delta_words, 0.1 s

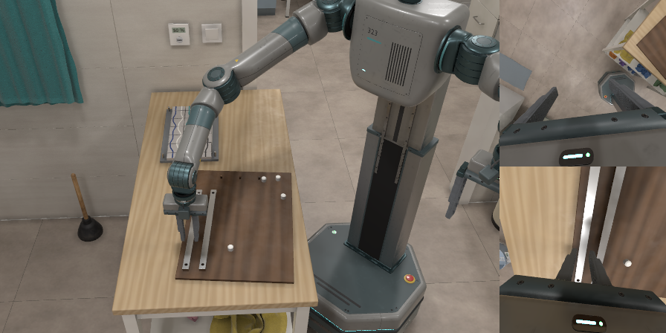R -194 1214 1083, 0 100 0, 100 0 -5, 31. L 483 785 723, 0 100 0, -73 0 68, 128. Base. Camera 1262, 0 65 76, 100 0 0

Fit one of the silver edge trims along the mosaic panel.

R right 1 down 13 tipaway 0 L right 0 tipaway 0 B500500500
